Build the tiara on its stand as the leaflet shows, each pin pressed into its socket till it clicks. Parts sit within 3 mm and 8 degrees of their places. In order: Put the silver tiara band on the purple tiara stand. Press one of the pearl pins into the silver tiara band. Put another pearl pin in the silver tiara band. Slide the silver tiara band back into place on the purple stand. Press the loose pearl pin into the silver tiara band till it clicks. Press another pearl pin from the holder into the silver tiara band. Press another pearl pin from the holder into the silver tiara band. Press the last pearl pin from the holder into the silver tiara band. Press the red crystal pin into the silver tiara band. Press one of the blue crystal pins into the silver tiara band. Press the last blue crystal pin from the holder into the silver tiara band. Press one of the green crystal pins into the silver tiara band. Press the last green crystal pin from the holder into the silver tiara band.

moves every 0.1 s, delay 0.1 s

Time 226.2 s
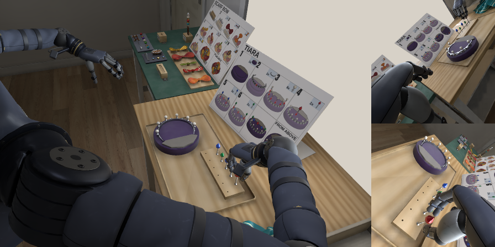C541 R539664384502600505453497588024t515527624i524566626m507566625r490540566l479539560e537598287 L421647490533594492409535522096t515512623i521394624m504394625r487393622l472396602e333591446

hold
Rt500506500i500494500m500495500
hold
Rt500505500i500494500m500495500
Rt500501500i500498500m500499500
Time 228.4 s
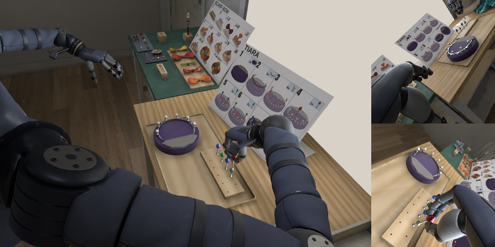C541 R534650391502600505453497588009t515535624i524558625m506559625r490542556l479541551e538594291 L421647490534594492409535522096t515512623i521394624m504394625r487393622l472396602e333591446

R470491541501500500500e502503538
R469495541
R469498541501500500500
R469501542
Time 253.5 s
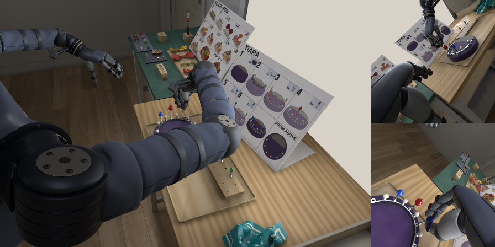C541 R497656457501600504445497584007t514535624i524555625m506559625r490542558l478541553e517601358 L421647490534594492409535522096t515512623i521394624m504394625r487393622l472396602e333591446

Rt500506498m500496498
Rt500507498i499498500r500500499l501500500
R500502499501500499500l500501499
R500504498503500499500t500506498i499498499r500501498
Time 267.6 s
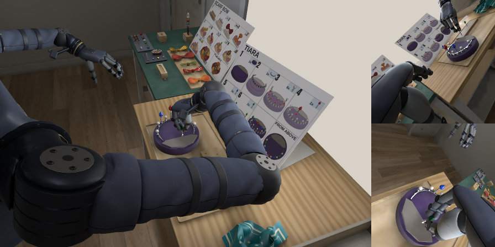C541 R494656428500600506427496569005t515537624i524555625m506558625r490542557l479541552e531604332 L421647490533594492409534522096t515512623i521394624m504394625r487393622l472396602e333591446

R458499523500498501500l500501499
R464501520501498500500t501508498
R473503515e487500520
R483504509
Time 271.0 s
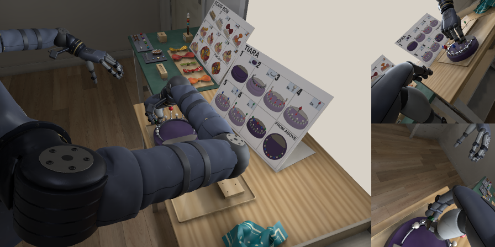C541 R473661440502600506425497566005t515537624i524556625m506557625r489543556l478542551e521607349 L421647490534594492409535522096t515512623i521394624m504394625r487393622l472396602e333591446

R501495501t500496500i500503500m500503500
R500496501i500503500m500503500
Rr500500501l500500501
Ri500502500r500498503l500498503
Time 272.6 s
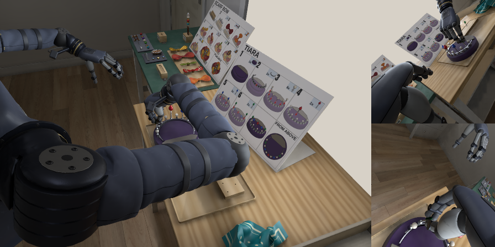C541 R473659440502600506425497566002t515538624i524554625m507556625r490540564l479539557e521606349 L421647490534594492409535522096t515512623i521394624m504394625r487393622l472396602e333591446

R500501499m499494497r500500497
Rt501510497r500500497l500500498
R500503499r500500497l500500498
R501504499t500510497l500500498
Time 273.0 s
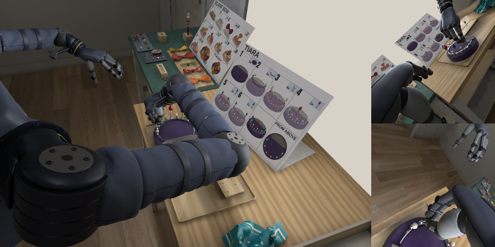C541 R473659440502600506425497566001t515538624i523553625m506555625r491540560l480540554e521606349 L421647490534594492409535522096t515512623i521394624m504394625r487393622l472396602e333591446

R501505499t500511497i499496499m500493497r500501498l500501498
R501506499t500511496
R501507499m500492496r499501498
R501507499r499501499l500501499
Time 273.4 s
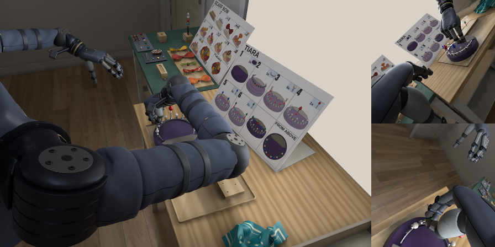C541 R473660440502600507425497566000t515539624i523553625m506556625r491541558l479540552e521607349 L421647490534594492409535522096t515512623i521394624m504394625r487393622l472396602e333591446

R501508499
R501508499
Rr500502499l500501500
hold
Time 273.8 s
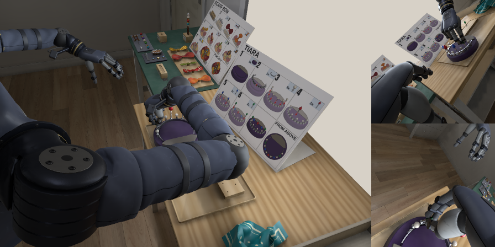C541 R473661440502600507425497566000t515539624i523553625m506555625r490541557l479541551e521607349 L421647490534594492409535522096t515512623i521394624m504394625r487393622l472396602e333591446

hold
R501503499
R501502499
R501502499499499500500
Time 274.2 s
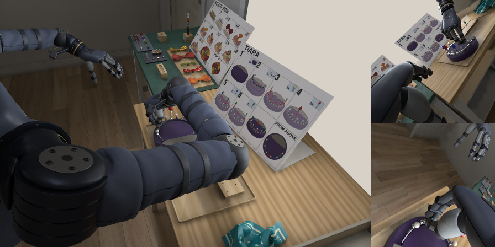C541 R474661440502600507425497566000t516539624i523553625m506556625r490543556l478542551e521607349 L421647490534594492409535522096t515512623i521394624m504394625r487393622l472396602e333591446

R501502498499498500500
R501502497500498499500
R501502497500498500500
Rt499510497
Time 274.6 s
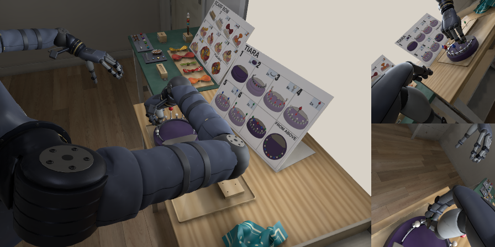C541 R474661439502600507424497564000t516539624i523553625m506556625r490543556l478542551e521607349 L421647490534594492409535522096t515512623i521394624m504394625r487393622l472396602e333591446

hold
R500502498
hold
Rt499508497i499498499m500494497
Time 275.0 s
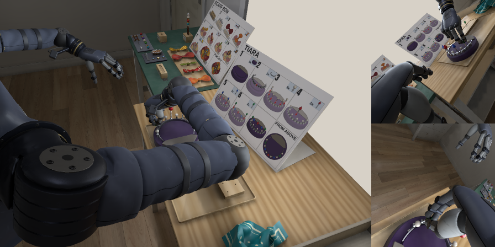C541 R474661439501600507423497564000t516539624i523553625m506556625r490543556l478542551e521607349 L421647490534594492409535522096t515512623i521394624m504394625r487393622l472396602e333591446

R500502500t500503499i500499500m500498499
R500502502t500499500i500501500m500501500
Rt500498500i500502500m500502500
R500504500t500497500i500504500m500504500
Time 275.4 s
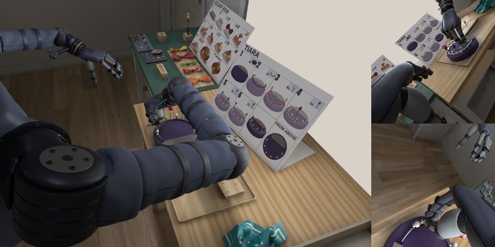C541 R474661440501600507423497564002t516538624i524554625m506556625r490543556l478542551e520607349 L421647490534594492409535522096t515512623i521394624m504394625r487393622l472396602e333591446

R500504500t500496500i500505500m500505500
Rt499500500i500497500m501501500r500497510l501497509
Rt500504499i500499500m500498500l501497508
Rt500509498i499496499m500495499r500499506l500498505
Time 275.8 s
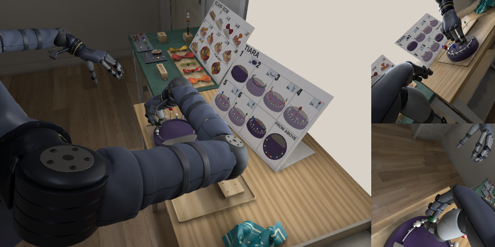C541 R474662440501600506423497564008t515535624i524556625m506560625r490541561l479540556e520608349 L421647490534594492409535522096t515512623i521394624m504394625r487393622l472396602e333591446

Rt501509498r500500497l500500498
R500500499501499500500t500506498r500500497
Rr500500497
R500500498500499500500r500500497l500501498
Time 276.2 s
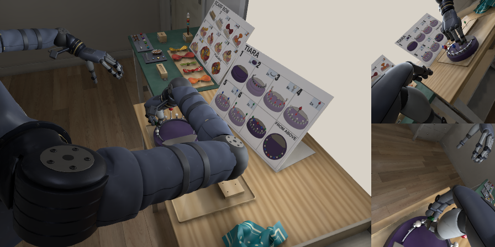C541 R474662439501600507423497563005t515537624i523556625m506559625r490540562l479539556e520608349 L421647490534594492409535522096t515512623i521394624m504394625r487393622l472396602e333591446

R500499498500498500500l500501498
R500499498r500501498l500501498
Rt500500501i500501501m500500499
hold
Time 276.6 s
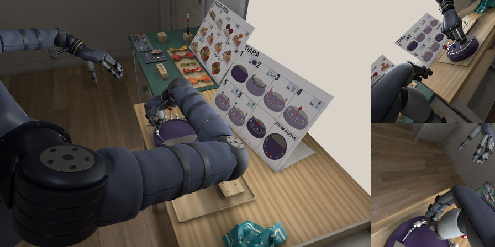C541 R474662439501600507422497562000t515541623i523554624m506557625r490541559l479540554e520608349 L421647490534594492409535522096t515512623i521394624m504394625r487393622l472396602e333591446

Rr500501501
Rm500499500l500500501
Rt500500499r500500501
Rt500495500i501504500m500503501r500499503l500499503
Rt500491501i501508500m500506501r500499505l500499504
Rt500490501i501508500m500507501r500499505l500499505
Rr500499504
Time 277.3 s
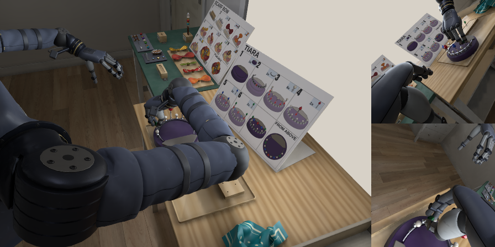C541 R474662439501600507422497562008t515536624i524559625m506560625r490541562l479540556e520608349 L421647490534594492409535522096t515512623i521394624m504394625r487393622l472396602e333591446

hold
Ri500501500r500500501
hold
R500499500
R500496502
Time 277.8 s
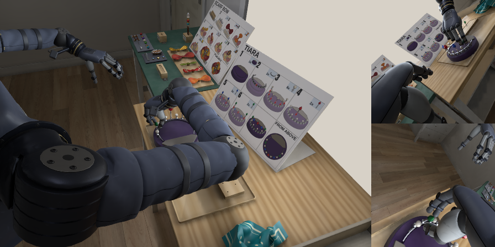C541 R474662439501600507422497562019t515530624i524564625m506564626r490540566l479539560e520608349 L421647490534594492409535522096t515512623i521394624m504394625r487393622l472396602e333591446

R500491502
R500486501
R506486496500502500500t500501500i500499500m500499500
R518490487500505500500e515491484
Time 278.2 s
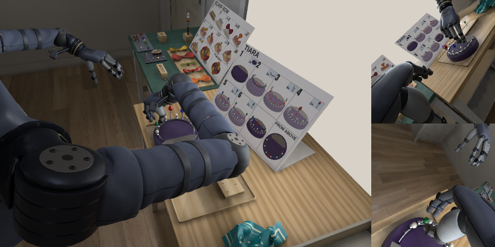C541 R474658439501600507422496562019t515530624i524564625m506564626r490540566l479539560e521606349 L421647490534594492409535522096t515512623i521394624m504394625r487393622l472396602e333591446

R531494477499509500500
R540497470499512500500
R543499467500513501500
R544499467500513501500
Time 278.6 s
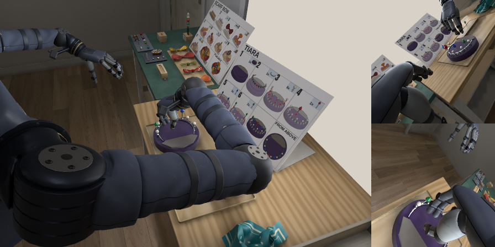C541 R488656429502600506432497573018t515530624i524563625m506563626r490540566l479539560e529603338 L421647490534594492409535522096t515512623i521394624m504394625r487393622l472396602e333591446

R544500467500513500500
R543501467500513500500e514491456
R543502467499513500500
R544501467499514500500
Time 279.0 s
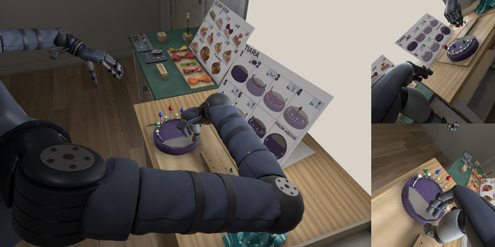C541 R507656414503600506448496585018t515530624i524563625m506563626r490540566l479539560e536601317 L421647490534594492409535522096t515512623i521394624m504394625r487393622l472396602e333591446

R544503467500514500500
R544504467500513500500
R540504470499512500500
R534505475499510500500
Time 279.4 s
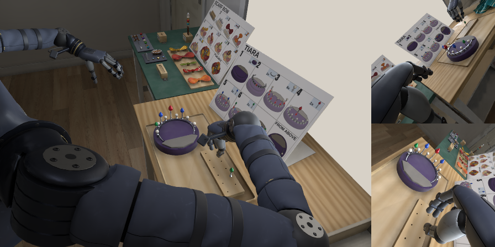C541 R526657399504600505466496594018t515530624i524563625m506563626r490540566l479539560e538598299 L421647490534594492409535522096t515512623i521394624m504394625r487393622l472396602e333591446

R526506482500507500500
R517506488500505500500
R509505493
R503503497500501500500
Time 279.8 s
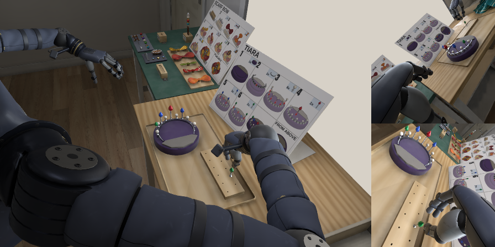C541 R536659392504600504476497597018t515530624i524563625m506563626r490540566l479539560e538596290 L421647490534594492409535522096t515512623i521394624m504394625r487393622l472396602e333591446

hold
hold
hold
R500506500
R499512500e501501503
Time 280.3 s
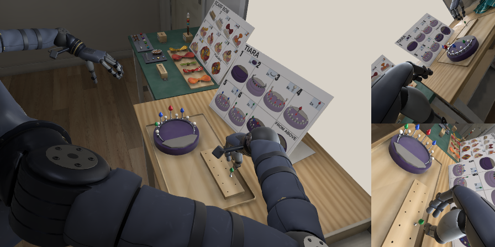C541 R536660392504600505476497597018t515530624i524563625m506563626r490540566l479539560e538596289 L421647490534594492409535522096t515512623i521394624m504394625r487393622l472396602e333591446

R499516500
R500516501
R500514500
R500509499
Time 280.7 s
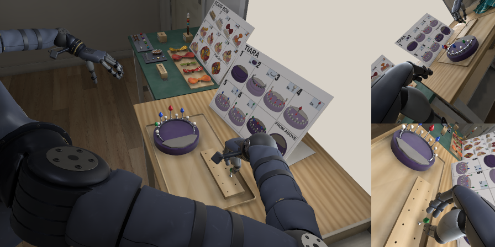C541 R536666392504600504476497597018t515530624i524563625m506563626r490540566l479539560e538598290 L421647490534594492409535522096t515512623i521394624m504394625r487393622l472396602e333591446

R500504499
hold
hold
Rt500503500i500496500m500495500
Rt500504500
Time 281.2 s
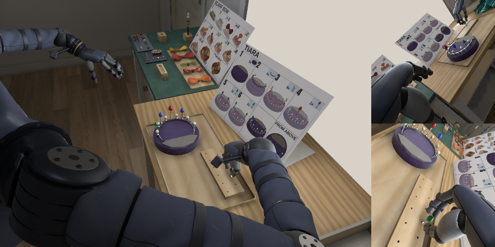C541 R536669392504600505476497597018t515530624i524563625m506563626r490540566l479539560e537599291 L421647490534594492409535522096t515512623i521394624m504394625r487393622l472396602e333591446

Rt500504500i500495500m500494499
R500500500t500504500i500496500
Rt500501500i499499500
Rt500505498i499498499m500497499r500500498l500500498
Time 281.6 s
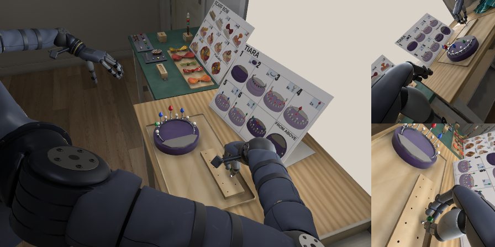C541 R536668392504600505476497597008t515535624i524558625m506558625r490540566l479539560e537599291 L421647490534594492409535522096t515512623i521394624m504394625r487393622l472396602e333591446

Rr500500497
Rt500505498i500498499m500497499r500500497l501500497
Rm500497499r500500497
Rr500500497l500500498
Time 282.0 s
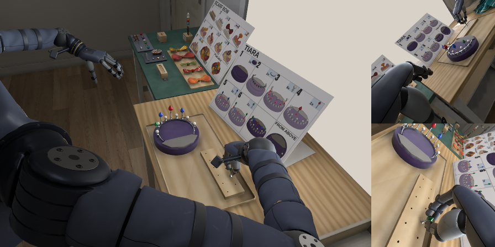C541 R536669392504600505476497597006t516536624i523557625m506557625r490540564l479539558e537599291 L421647490534594492409535522096t515512623i521394624m504394625r487393622l472396602e333591446

Rr500500497l500500498
R500498500t500505499r500500497l500500498
R499492500i499498500m500496499r500501498l500501498
R498484503500501500500r500501498
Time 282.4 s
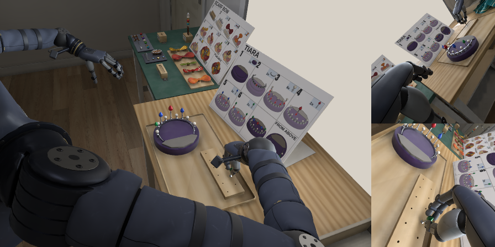C541 R536668392504600504476497597006t516536624i524557625m506557625r490540560l479539555e537599291 L421647490534594492409535522096t515512623i521394624m504394625r487393622l472396602e333591446

R493477513500504500500m500496498l500501499
R487473524500506499500t500506498i500497499r499501499l500501499
R480475536500509499500r499501499l500501499
R476481545500512500500r500501499l500501499
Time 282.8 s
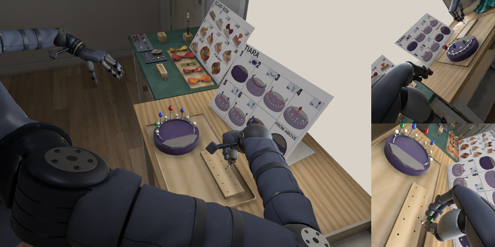C541 R533659397505600504481497598005t516536624i523557625m506556625r490541558l479541553e538597294 L421647490533594492409535522096t515512623i521394624m504394625r487393622l472396602e333591446

R474486549501513500500t500507498r500501499
R474489549501513499500r500501498l500500499
R473493549500513499500l500500499
R473496549501513499500m499496498e485507554
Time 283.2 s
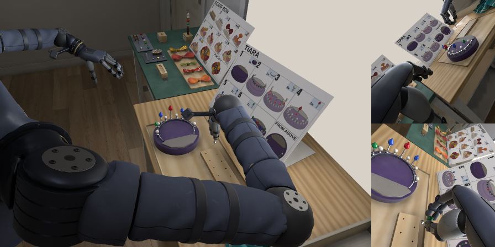C541 R523653418506600504500496600005t516536624i524556625m506556625r490542557l478542552e537601313 L421647490533594492409534522096t515512623i521394624m504394625r487393622l472396602e333591446

R473499549501513499500
R474502547501512499500
R477506541501511499500
R482510534501509499500
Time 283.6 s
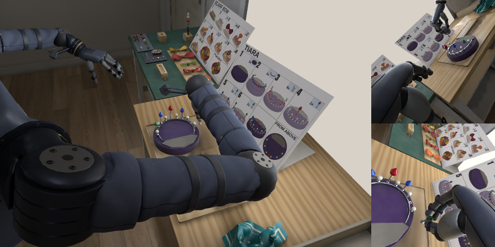C541 R511652439508600503519496598005t516536624i524556625m506556625r490543556l478542551e529605337 L421647490533594492409534522096t515512623i521394624m504394625r487393622l472396602e333591446

R488513522500506500500
R494513510500503500500
R499509503
R501505500
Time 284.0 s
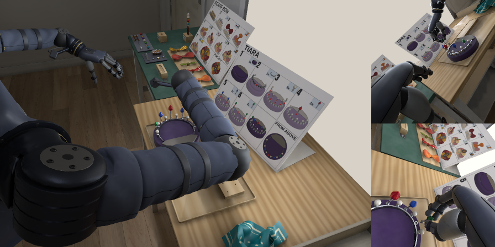C541 R505656450508600502528495596005t516536624i524556625m506556625r490543556l478542551e521608348 L421647490534594492409535522096t515512623i521394624m504394625r487393622l472396602e333591446

R500502499
R500502500
R500501500
hold
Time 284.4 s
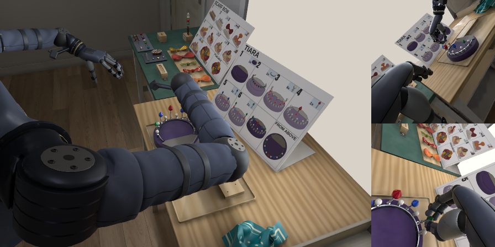C541 R506658450508600503528495596005t516536624i524556625m506556625r490543556l478542551e520608348 L421647490534594492409535522096t515512623i521394624m504394625r487393622l472396602e333591446

hold
R501501500500500502500
R501502500499500505500
R501503500498500504500
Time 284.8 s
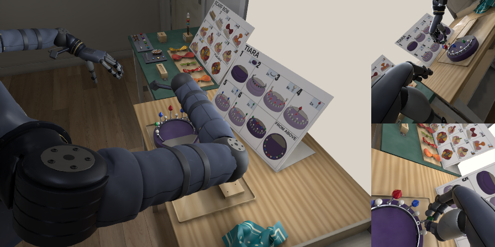C541 R506658450507600503528495596005t516536624i524556625m506556625r490543556l478542551e520609348 L421647490534594492409535522096t515512623i521394624m504394625r487393622l472396602e333591446

R501503500499500502500
hold
hold
hold
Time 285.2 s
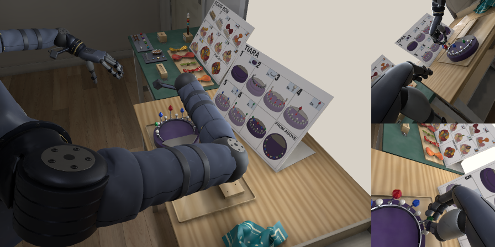C541 R506659450503600501528498596005t516536624i524556625m506556625r490543556l478542551e520609348 L421647490534594492409535522096t515512623i521394624m504394625r487393622l472396602e333591446

R500501500
R500502500
R500503500
R500503500
hold
